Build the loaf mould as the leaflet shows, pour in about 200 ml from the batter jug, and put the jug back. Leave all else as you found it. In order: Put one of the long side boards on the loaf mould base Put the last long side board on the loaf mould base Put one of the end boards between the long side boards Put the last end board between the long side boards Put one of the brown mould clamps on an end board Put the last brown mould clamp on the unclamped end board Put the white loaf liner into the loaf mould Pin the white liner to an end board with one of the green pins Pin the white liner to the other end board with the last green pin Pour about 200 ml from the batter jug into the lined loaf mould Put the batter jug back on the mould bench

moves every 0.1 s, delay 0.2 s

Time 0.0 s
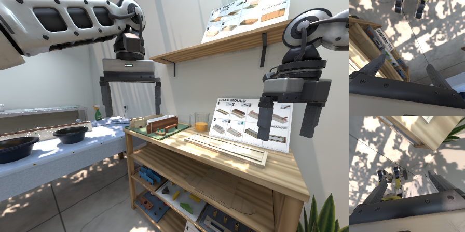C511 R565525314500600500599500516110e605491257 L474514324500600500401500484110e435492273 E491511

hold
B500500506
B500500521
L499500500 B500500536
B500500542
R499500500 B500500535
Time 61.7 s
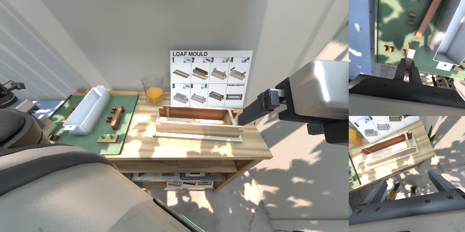C548 R547542283507591540599500483110e602477221 L363593321500600500600500500012e380518254 E530548

L532476504500501500500
L544487506
L549494508500501500500e500498506
L550498510e499500511
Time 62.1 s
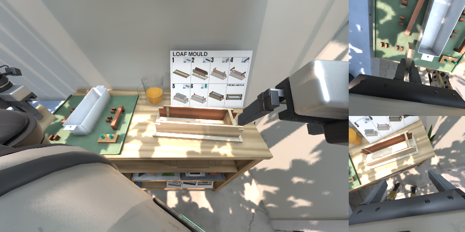C548 R547542283507591540598500483110e602477221 L374581323499600500600501500012e381514252 E530548

L550500510500501499500e499500516
L549500509e499502520
L550499508500501500500e499504523
L551498507500501500500e499505525
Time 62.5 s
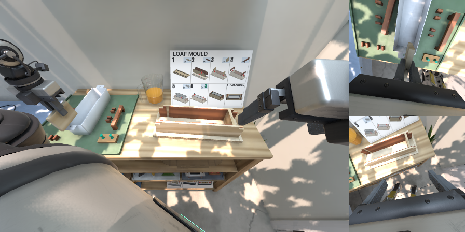C548 R547542283507591540599500483110e602477221 L396580326499600500600501498012e381512256 E530548

L551498508500501499500e500506529
L551498508500501499500e503509536
L551498508500501500500
L550498509500501500500
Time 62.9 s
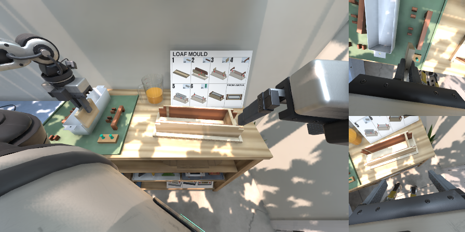C548 R547542283507591540598500483110e602477221 L419579330499600500600501497012e381515267 E530548

L550498509
L550498508500501499500
L550498508500502500500
L551499508
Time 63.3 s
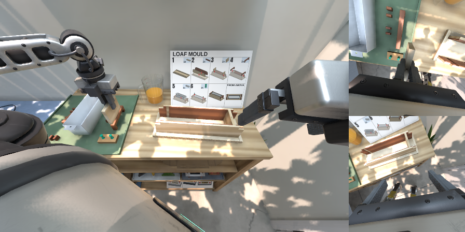C548 R547542283507591540598500483110e602477221 L441578333499600500600501496012e384520286 E530548

L551499509
L551499509500501499500
L550499509
L549500508500501500500e542512535
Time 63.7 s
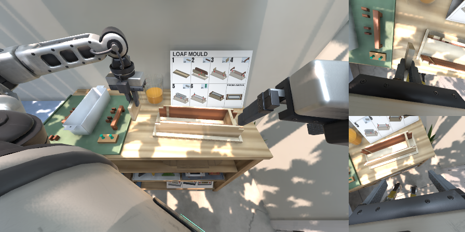C548 R547542283507591540598500483110e602477221 L464578337499600500600501494012e396530307 E530548

L546501508
L541503507501501500500
L529508505
L517510503
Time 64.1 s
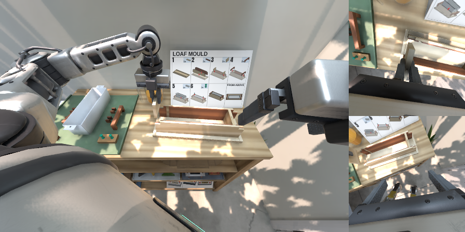C548 R547542283507591540598500483110e601477221 L485578341499600500600501493012e414537323 E530548

L508507501
hold
hold
hold
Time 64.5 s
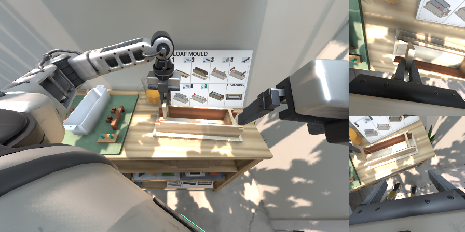C548 R547542283507591540599500483110e602477221 L492581342499600500600501492012e423539327 E530548

L499502499499501499500
L498504498
L499504498500500499500
L500504499
L500505500
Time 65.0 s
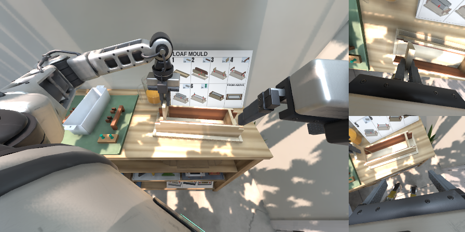C548 R547542283507591540599500483110e602477221 L491582341500600499600500491012e422540327 E530548

L499507500
L499513500
L500520500
L500527500
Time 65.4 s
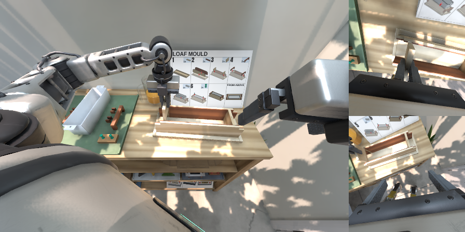C548 R547542283507591540599500483110e602477221 L491585341501600500600499492012e421540326 E530548

L500530500
L500526500
L500519499
L500513499
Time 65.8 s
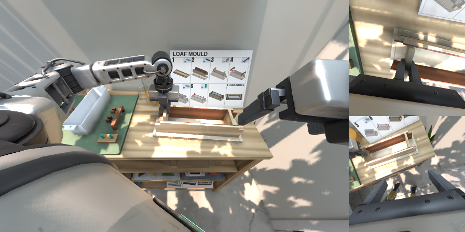C548 R547542283507591540599500483110e602477221 L491596341501600500600499492012e420544325 E530548

L500509499
hold
hold
L500503499
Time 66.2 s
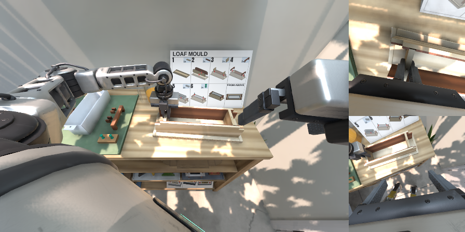C548 R547542283507591540599500483110e602477221 L491602341501600500600499492012e421546325 E530548

hold
hold
L500502499
L500501499499500500515
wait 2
L500499500
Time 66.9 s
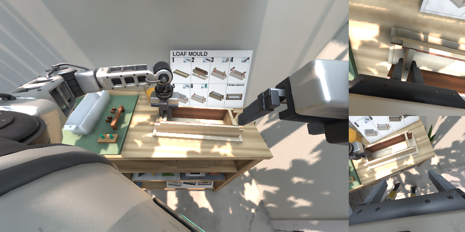C548 R547542283507591540599500483110e602477221 L491602341500600499600500491027e421546325 E530548

L500497500
L499489500
L499479500
L499473500
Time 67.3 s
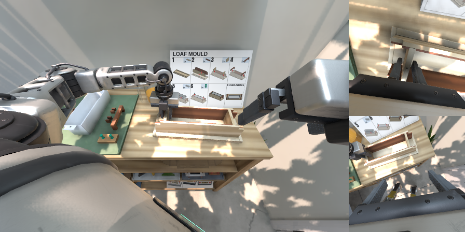C548 R547542283507591540599500483110e602477221 L491601341500600499600499491027e421546325 E530548

L497471500
L488476501
L477484502500499500509
L464495505
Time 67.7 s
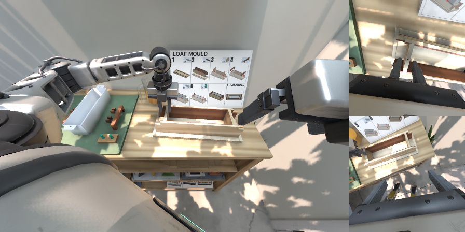C548 R547542283507591540599500483110e602477221 L490589341501600499600499492027e420543325 E530548

L455503507500499500500
L452508507500498500500
L451510507
L451510507500498501500
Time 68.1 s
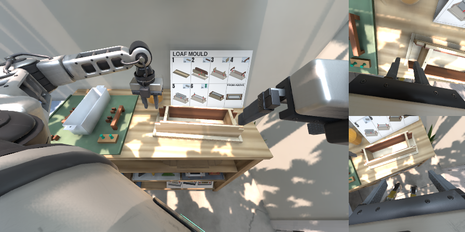C548 R547542283507591540599500483110e602477221 L473588343501600500600499493036e408538318 E530548

L452509506
L452509506500498500500
L451509506500498500500
L454509506
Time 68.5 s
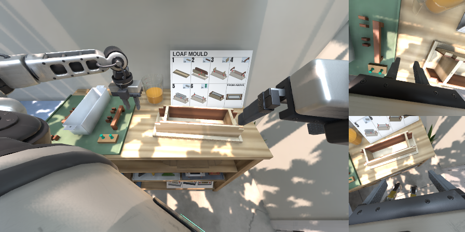C548 R547542283507591540599500483110e602477221 L452592346500600500600500496036e394531306 E530548

L459510506500499500500
L469512504
L480512502500499501500
L491508501
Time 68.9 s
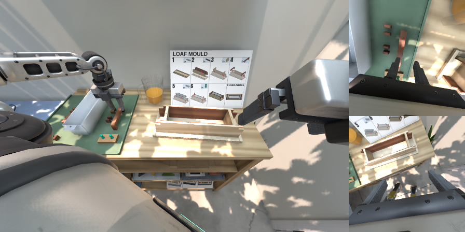C548 R547542283507591540599500483110e602477221 L432597349501600500600499498036e388524296 E530548

L497503501
hold
hold
L500510500501499500500
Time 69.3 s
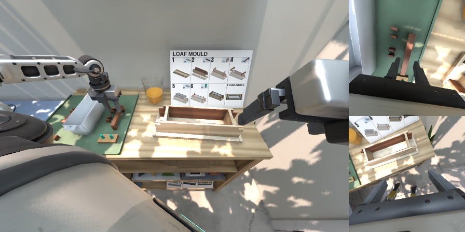C548 R547542283507591540599500483110e602477221 L428600349500600499600500499036e387523294 E530548

L500521501
L499524501
L500521501
L500512500
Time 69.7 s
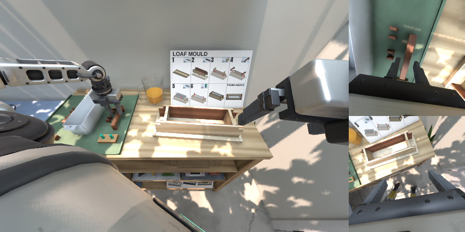C548 R547542283507591540599500483110e602477221 L428605350500600500600500500036e388524295 E530548

hold
hold
L501500500500500500464
hold
L500500500
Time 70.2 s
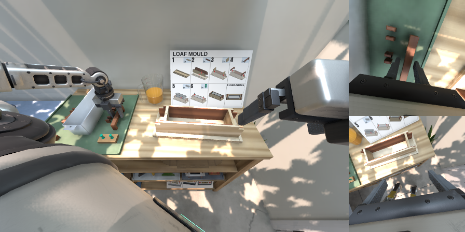C548 R547542283507591540599500483110e602477221 L428610350500600500600500500036e389525297 E530548

hold
L500499500
L500494500
L500488500
L500486500
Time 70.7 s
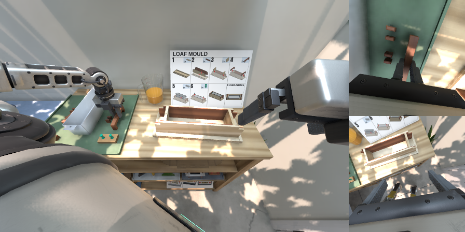C548 R547542283507591540599500483110e602477221 L428610350500600500600500500017e389525297 E530548

L500488500
L500493499
hold
hold
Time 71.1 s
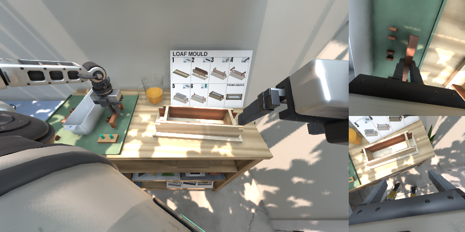C548 R547542283507591540599500483110e602477221 L428605350500600500600500500017e388524295 E530548

hold
L509492499
L521482498
L533477497
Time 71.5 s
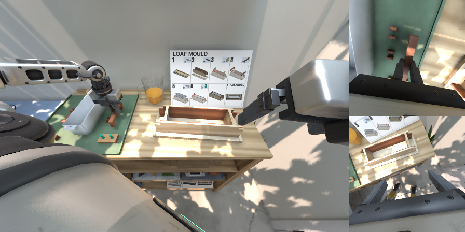C548 R547542283507591540599500483110e602477221 L429604349500600500600500500017e388524295 E530548

L543477496
L548477496500501500500
L549476495
L549475495e522515529
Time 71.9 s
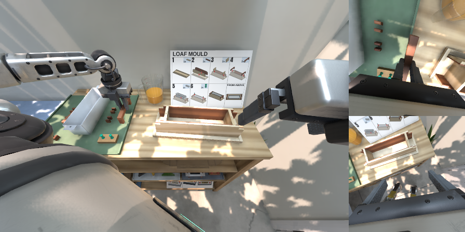C548 R547542283507591540598500483110e602477221 L445594348500600500600500499017e390527299 E530548

L548476496500501500500e526511530
L549477496
L550479495
L551481495
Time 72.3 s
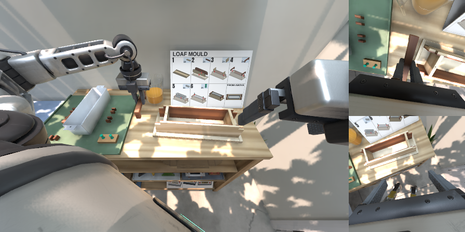C548 R547542283507591540598500483110e602477221 L466583346500600501600500498017e400533312 E530548

L552483495500501500500
L554487495
L554491494500501499500e547494521
L554494494500501499500e545485517
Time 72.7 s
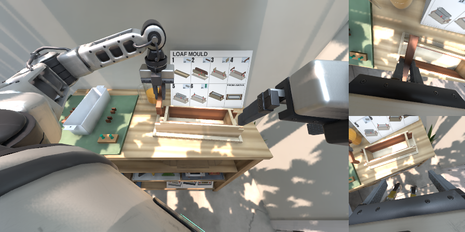C548 R547542283507591540598500483110e602477221 L489575344500600501600500497017e419538325 E530548

L554496494e547487513
L554501493500501500500e549495509
L554506493e551499505
L553509493500501500500
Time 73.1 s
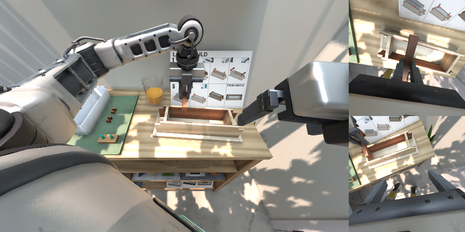C548 R547542283507591540598500483110e602477221 L514573341500600500600500496017e441534333 E530548

L553510494
L553512495500501499500
L553513496
L553514496501501499500
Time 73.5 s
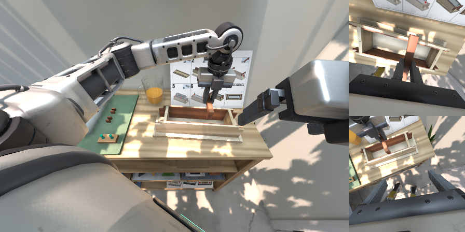C548 R547542283507591540598500483110e602477221 L534576338499600500600501495017e464534334 E530548

L552514496
L548514496
L541514496500501499500
L529515497
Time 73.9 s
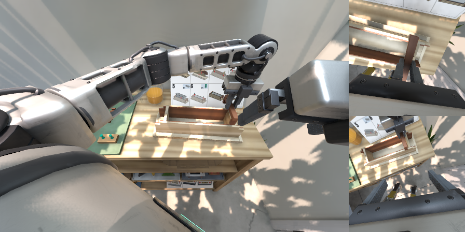C548 R547542283507591540598500483110e601477221 L560583336499600500600501494017e487534327 E530548

L518515499
L508510501
hold
hold
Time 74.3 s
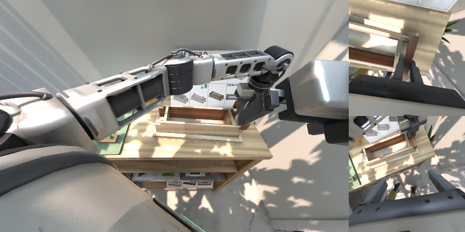C548 R547542283507591540598500483110e601477221 L572589334500600500600500493017e501535317 E530548

hold
L500505501501501500500
L500509501502501501500
L500509501
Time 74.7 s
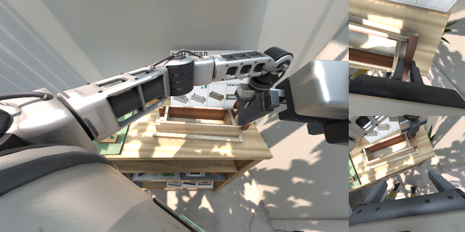C548 R547542283507591540599500483110e602477221 L572589335500600500600500493017e502535317 E530548

L500506501501500500500
L500505500
L500506500
L500511500
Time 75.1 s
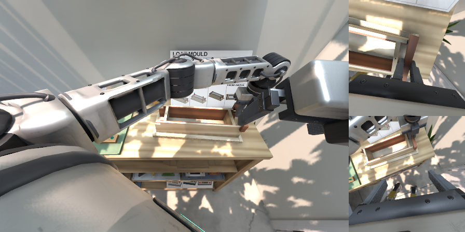C548 R547542283507591540599500483110e602477221 L572592335499600502600501492017e502537316 E530548

L500515500
L500513501
L500509501
hold
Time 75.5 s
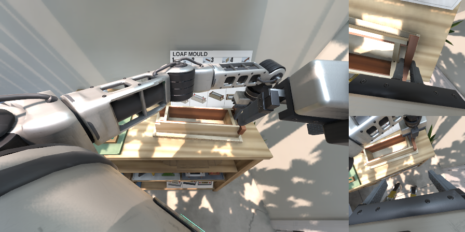C548 R547542283507591540599500483110e602477221 L572598335499600502600501492017e502539316 E530548

hold
L500503502
hold
hold
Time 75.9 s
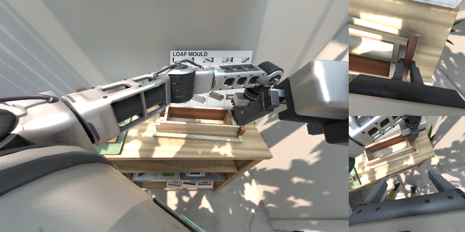C548 R547542283507591540599500483110e602477221 L572599335500600501600501492017e503540315 E530548

hold
L500502501501500500515
L500502501501500500508
hold
L499500501
L499497501
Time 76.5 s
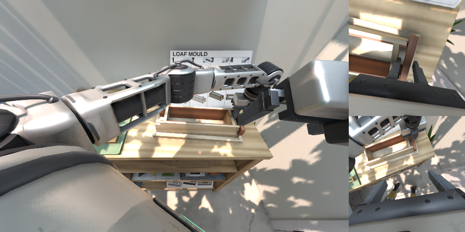C548 R547542283507591540599500483110e602477221 L572599335499600501600501492026e503540315 E530548

L500488500
L499478499
L491475501
L480479503
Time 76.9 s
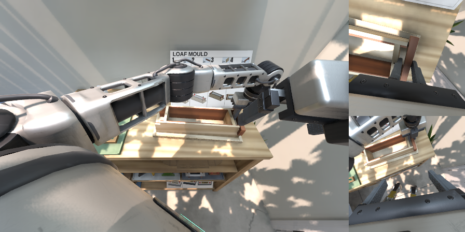C548 R547542283507591540599500483110e602477221 L572597335500600502600501492025e502539316 E530548

L466487504500501500500
L455495504
L450500505499501500500
L448502506
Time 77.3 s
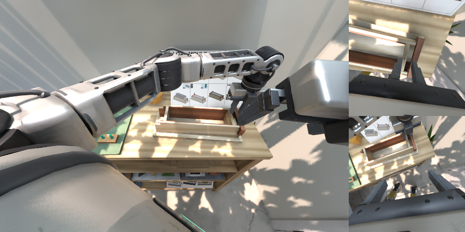C548 R547542283507591540599500483110e602477221 L563588336500600503600500491025e492536324 E530548

L446503505499501501500
L445503504
L446502505499501501500
L447501506
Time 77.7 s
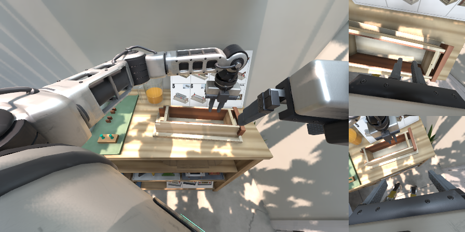C548 R547542283507591540599500483110e602477221 L540588339500600502599500490025e468538333 E530548

L447500505499501500500
L447500505
L447500505500501501500
L448500505500502501500
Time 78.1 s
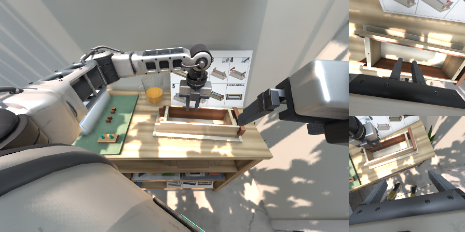C548 R547542283507591540599500483110e602477221 L519589341500600502599500489025e445539333 E530548

L448501506
L448501506499501500500
L448501505
L448501504
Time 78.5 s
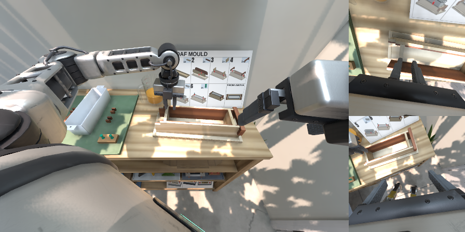C548 R547542283507591540599500483110e602477221 L493589343500600502599500487025e422537327 E530548

L448501505500501501500
L447501505
L446500504500501500500
L446500504499501500500
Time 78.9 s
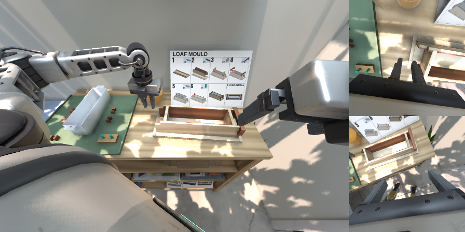C548 R547542283507591540599500483110e602477221 L470589346500600502599500485025e404534316 E530548

L447500505499501500500
L447500506500501500500
L447500505500501501500
L448500504500501501500e486492473
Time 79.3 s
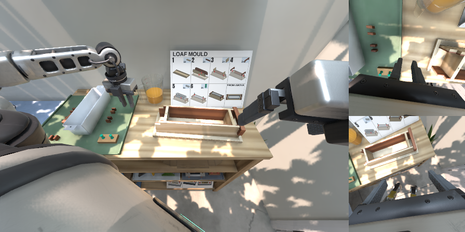C548 R547542283507591540599500483110e602477221 L446589347500600501599500484025e391528301 E530548

L448500505500501500500e489496476
L448500507500501500500e492496480
L447500506
L446500505500501500500
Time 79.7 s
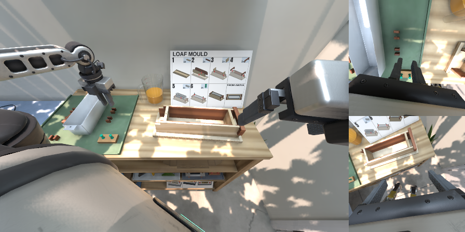C548 R547542283507591540599500483110e602477221 L423589350500600501598500482025e385524289 E530548

L446501505500502500500
L445502504
L446503504500501501500
L449504504
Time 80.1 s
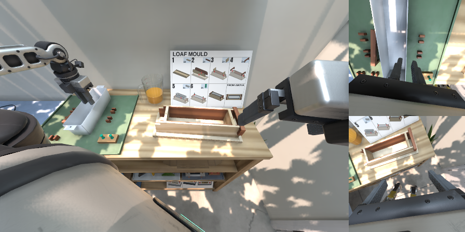C548 R547542283507591540599500483110e602477221 L402589352500600501598500481025e383522283 E530548

L457510504500501501500
L467516503
L481520503
L493521502
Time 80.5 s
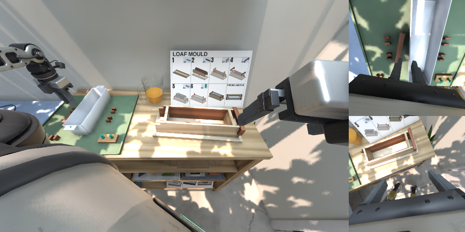C548 R547542283507591540599500483110e602477221 L377592354500600500598500479025e383522284 E530548

L499514501
hold
hold
hold
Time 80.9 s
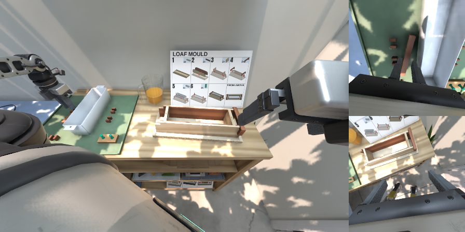C548 R547542283507591540599500483110e602477221 L371600355500600500598500479025e384523287 E530548

L500511499
L500521498500500499500
L500524498
L500521499
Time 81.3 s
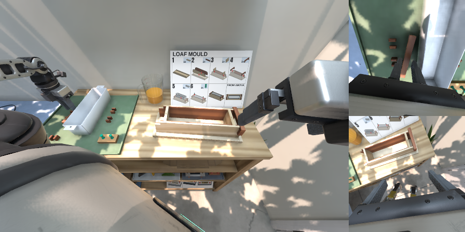C548 R547542283507591540599500483110e602477221 L371603354500600500598500479025e384524287 E530548

L500512499
L500504500
hold
L500500500500501500475
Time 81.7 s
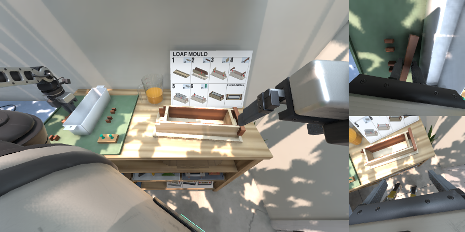C548 R547542283507591540599500483110e602477221 L371610354500600500598500479025e385525290 E530548

hold
hold
hold
L500499500
